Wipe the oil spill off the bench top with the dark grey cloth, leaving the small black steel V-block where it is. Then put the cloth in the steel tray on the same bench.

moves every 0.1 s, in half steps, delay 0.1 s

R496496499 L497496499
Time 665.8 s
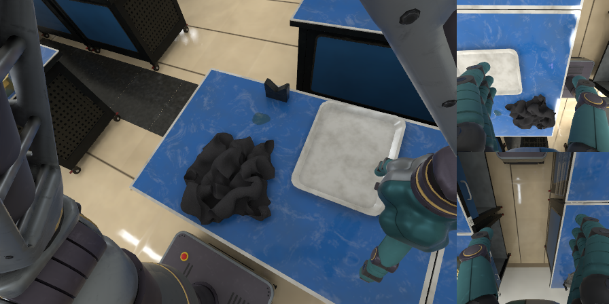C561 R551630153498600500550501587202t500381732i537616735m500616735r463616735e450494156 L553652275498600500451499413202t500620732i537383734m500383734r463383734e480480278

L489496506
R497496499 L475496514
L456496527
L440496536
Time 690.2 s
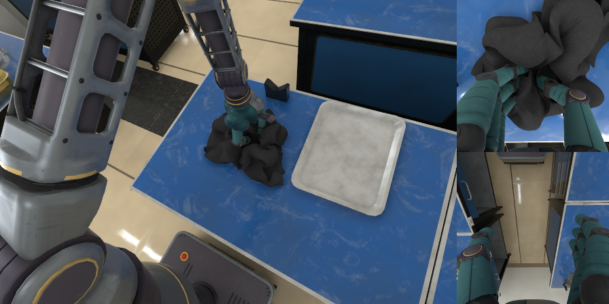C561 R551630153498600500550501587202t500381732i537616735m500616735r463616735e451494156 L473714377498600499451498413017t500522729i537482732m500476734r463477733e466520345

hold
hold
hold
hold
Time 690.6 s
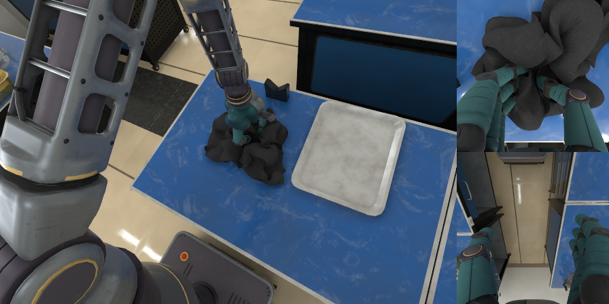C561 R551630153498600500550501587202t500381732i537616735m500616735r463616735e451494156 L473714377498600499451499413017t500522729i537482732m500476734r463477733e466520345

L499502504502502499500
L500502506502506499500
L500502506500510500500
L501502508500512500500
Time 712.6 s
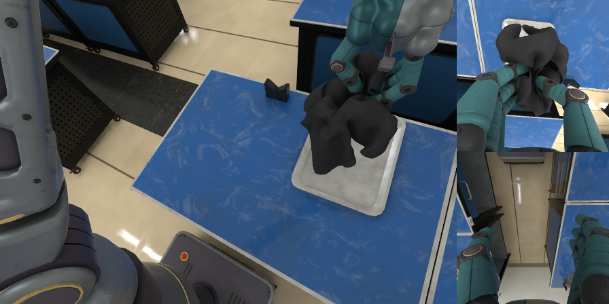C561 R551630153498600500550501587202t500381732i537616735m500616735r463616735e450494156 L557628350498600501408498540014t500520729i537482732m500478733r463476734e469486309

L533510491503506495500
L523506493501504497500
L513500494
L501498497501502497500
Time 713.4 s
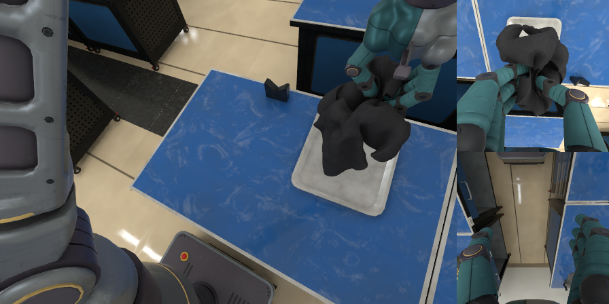C561 R551630153498600500550501587202t500381732i537616735m500616735r463616735e450494156 L563631349500600502410499543014t500520729i537482732m500479733r463476734e472489310

L497494499
hold
L495492497
hold
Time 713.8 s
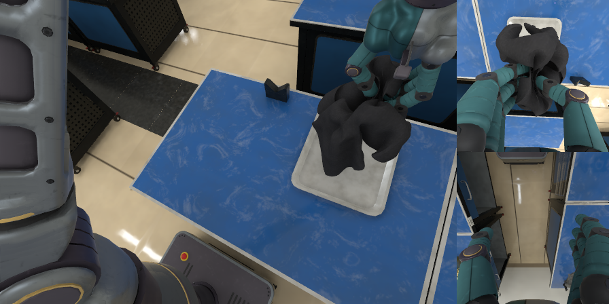C561 R551630153498600500550501587202t500381732i537616735m500616735r463616735e451494156 L563630348500600502410499543014t500520729i537482732m500479733r463476734e472489310

hold
hold
hold
hold
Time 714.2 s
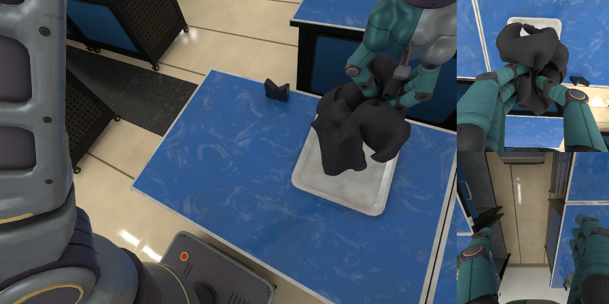C561 R551630153498600500550501587202t500381732i537616735m500616735r463616735e451494156 L563630348500600502410499543014t500520729i537482732m500479733r463476734e471489310

hold
hold
hold
hold
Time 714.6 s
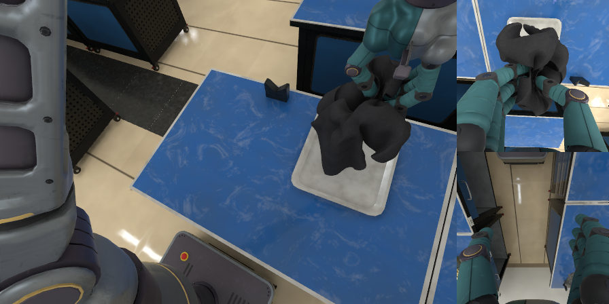C561 R551630153498600500550501587202t500381732i537616735m500616735r463616735e451494156 L563630348500600502410499543014t500520729i537482732m500479733r463476734e471489310

hold
hold
hold
hold
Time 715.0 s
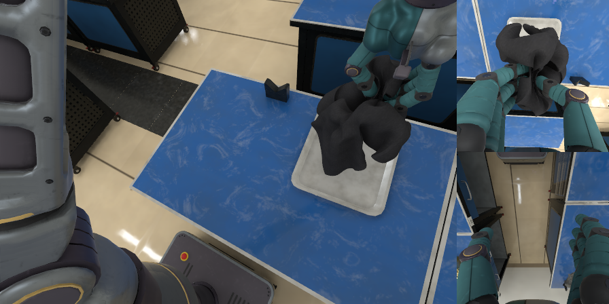C561 R551630153498600500550501587202t500381732i537616735m500616735r463616735e451494156 L563630348500600502410499543014t500520729i537482732m500479733r463476734e471489310

hold
hold
hold
hold
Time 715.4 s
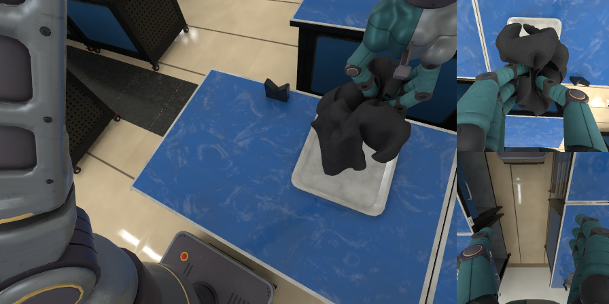C561 R551630153498600500550501587202t500381732i537616735m500616735r463616735e451494156 L563630348500600502410499543014t500520729i537482732m500479733r463476734e471489310

hold
hold
hold
hold
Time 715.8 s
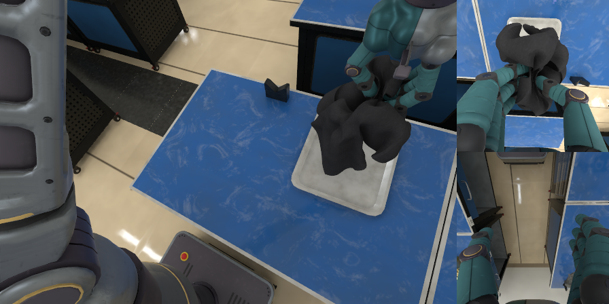C561 R551630153498600500550501587202t500381732i537616735m500616735r463616735e451494156 L563630348500600502410499543014t500520729i537482732m500479733r463476734e471489310

hold
hold
L499502496
L504508492
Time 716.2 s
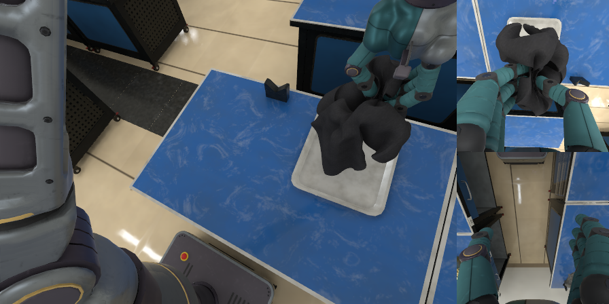C561 R551630153498600500550501587202t500381732i537616735m500616735r463616735e451494156 L563630348500600502410499543014t500520729i537482732m500479733r463476734e471489310

L506516487
L510522484500500500500
L507526483
L507528483
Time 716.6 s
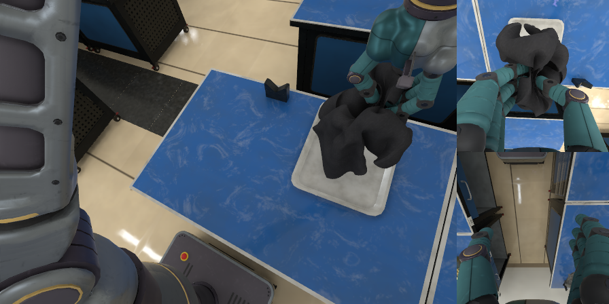C561 R551630153498600500550501587202t500381732i537616735m500616735r463616735e450494156 L566636346499600501410499543014t500520729i537482732m500479733r463476734e475491311

L505530482
L505530482
L503528484
L500530485
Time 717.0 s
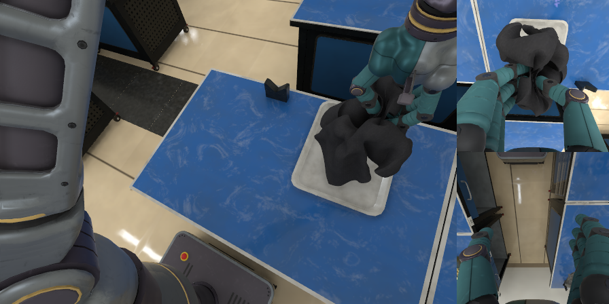C561 R551630153498600500550501587202t500381732i537616735m500616735r463616735e450494156 L567643343499600502410499543014t500520729i537482732m500479733r463476734e478494311

L498530488
L498528488
L496528489
L496532489
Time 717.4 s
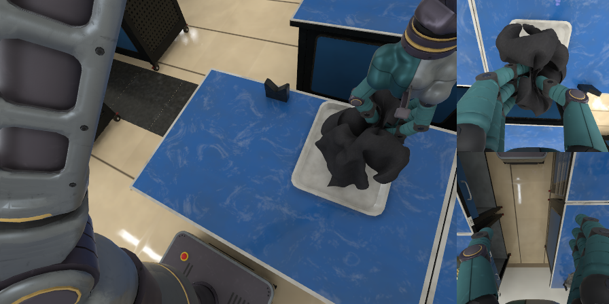C561 R551630153498600500550501587202t500381732i537616735m500616735r463616735e450494156 L568650340499600501410499543014t500520729i537482732m500479733r463476734e480496312

L496532493
L497530497
L497528497
L497530497
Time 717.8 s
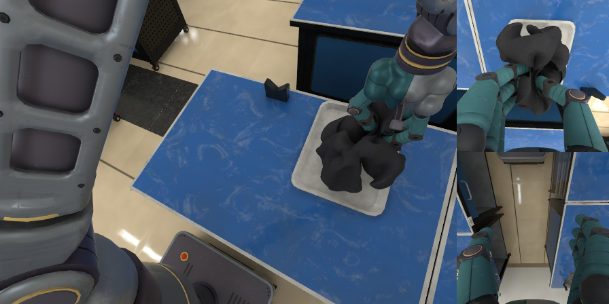C561 R551630153498600500550501587202t500381732i537616735m500616735r463616735e450494156 L567658339499600501410499543014t500520729i537482732m500479733r463476734e484500313

L497528497
L493528498
L490528501
L487528506
